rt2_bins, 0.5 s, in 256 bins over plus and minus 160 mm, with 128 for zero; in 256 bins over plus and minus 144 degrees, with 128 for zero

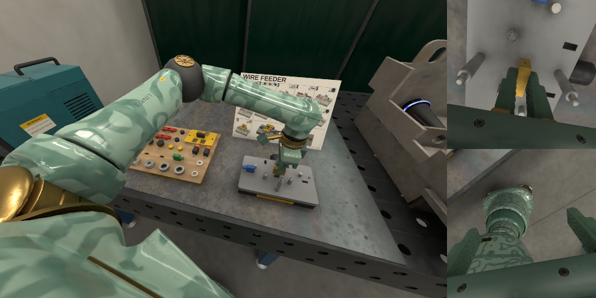R 335 -195 333, 0 0 -100, 0 -100 0, 110. L 517 72 93, 0 0 -100, 93 36 0, 13. Base. Head 35 44. Camera 146 47 495, 59 41 -70, 57 -82 0

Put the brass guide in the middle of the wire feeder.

0 128 128 128 128 128 128 0 126 129 122 128 128 128 239 128 128 128 128 128
